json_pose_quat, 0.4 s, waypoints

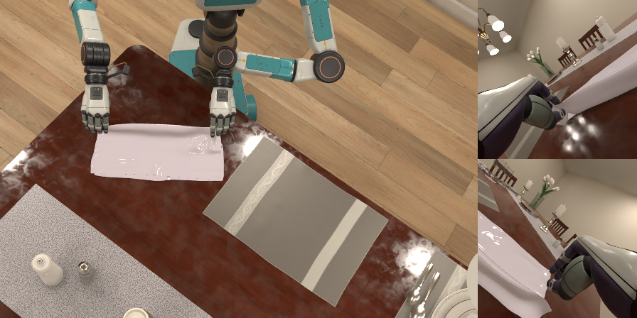R 435 -430 81, 47 -6 -88, 88 -5 48, 5, tips 12 25 122, 21 47 119, 4 44 122, -13 48 120, -28 50 106. L 460 -100 52, 49 -9 -87, -85 15 -50, 0, tips 18 -46 121, 21 -61 122, 4 -50 124, -12 -49 119, -28 -52 107. Camera 1191 -335 1557, -38 18 -91, 17 98 12
{"right": {"position": [0.435, -0.430, 0.081], "rotation": [0.191, 0.708, 0.661, 0.156], "gripper": 0.005, "thumb": [0.012, 0.025, 0.122], "index": [0.021, 0.047, 0.119], "middle": [0.004, 0.044, 0.122], "ring": [-0.013, 0.048, 0.120], "little": [-0.028, 0.050, 0.106]}, "left": {"position": [0.460, -0.100, 0.052], "rotation": [0.166, -0.619, 0.741, -0.198], "gripper": 0.000, "thumb": [0.018, -0.046, 0.121], "index": [0.021, -0.061, 0.122], "middle": [0.004, -0.050, 0.124], "ring": [-0.012, -0.049, 0.119], "little": [-0.028, -0.052, 0.107]}}

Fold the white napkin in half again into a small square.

{"right": {"position": [0.478, -0.371, 0.096], "rotation": [0.158, 0.616, 0.761, 0.127], "index": [0.021, 0.047, 0.118], "middle": [0.004, 0.044, 0.121]}, "left": {"position": [0.461, -0.099, 0.052], "thumb": [0.016, -0.054, 0.118], "index": [0.021, -0.058, 0.122], "middle": [0.005, -0.044, 0.122]}}
